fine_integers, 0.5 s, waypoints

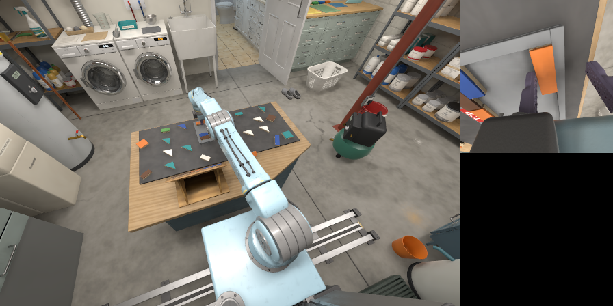R 798 75 36, 9 1 -100, 100 -1 9, 61. Base. Camera 10 161 745, 57 -19 -80, -32 -95 0
79775,7544,3579,21866,21726,1061,6115,0,0,0

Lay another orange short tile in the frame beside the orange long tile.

78693,7062,5220,21842,21718,1029,6115,-3,24,-1
